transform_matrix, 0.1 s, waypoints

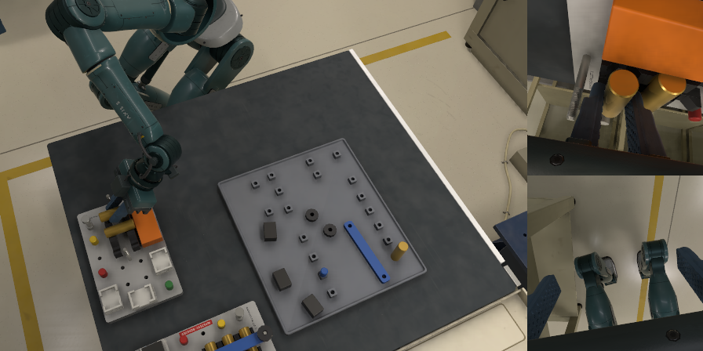R 416 -29 228, 0 0 -100, 0 -100 0, 110. L 438 490 53, 62 -17 -77, 27 96 0, 21. Base. Camera 516 1039 1034, -35 -37 -86, -77 63 4
right matrix: 1.000 0.000 0.000 0.416 0.000 -1.000 0.000 -0.029 0.000 0.000 -1.000 0.228; gripper: 0.110
left matrix: -0.739 0.268 0.618 0.438 0.205 0.964 -0.172 0.490 -0.642 0.000 -0.767 0.053; gripper: 0.021
base: 0.000 0.000 0.000

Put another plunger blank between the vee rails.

right matrix: 1.000 0.000 0.000 0.415 0.000 -1.000 0.000 -0.029 0.000 0.000 -1.000 0.228
left matrix: -0.739 0.268 0.618 0.439 0.205 0.964 -0.172 0.490 -0.642 -0.001 -0.767 0.052; gripper: 0.000
